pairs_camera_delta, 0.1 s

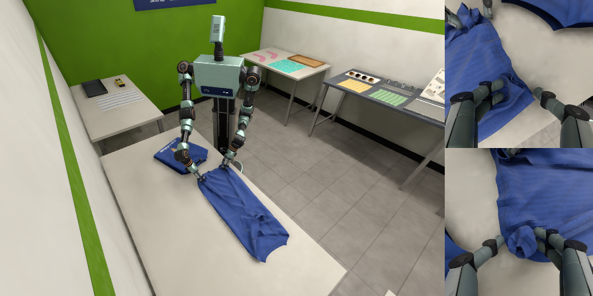R -148 195 1392, 44 64 63, 43 47 -77, 48, tips 0 -33 146, 12 32 147, -12 32 147. L 7 121 1474, -44 75 49, -2 -56 83, 49, tips 0 34 146, 12 -32 147, -12 -33 147. Base. Camera 1895, 0 -75 -67

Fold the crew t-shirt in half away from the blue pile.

R: position x=+0 y=+1 z=+1 grip=-1 thumb thumb_x=+0 thumb_y=-1 thumb_z=+0 index index_x=+0 index_y=+0 index_z=+0 middle middle_x=+0 middle_y=+0 middle_z=+0 | L: position x=+0 y=+1 z=+0 grip=-1 thumb thumb_x=+0 thumb_y=+0 thumb_z=+0 middle middle_x=+0 middle_y=+0 middle_z=+0
